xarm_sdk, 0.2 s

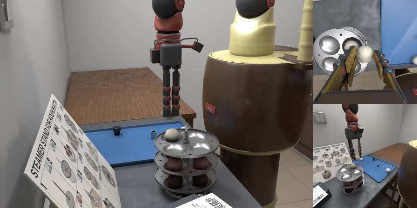R 453 173 215, 0 -1 -100, -22 -97 1, 38. Camera 799 912 490, -37 -88 -31, -92 39 -2
arm.set_servo_cartesian([452.5, 173.1, 215.0, 179.5, 0.0, -12.8])
arm.set_gripper_position(247)

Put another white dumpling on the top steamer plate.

arm.set_servo_cartesian([471.5, 223.6, 222.2, 179.8, 0.1, -11.8])
arm.set_gripper_position(218)
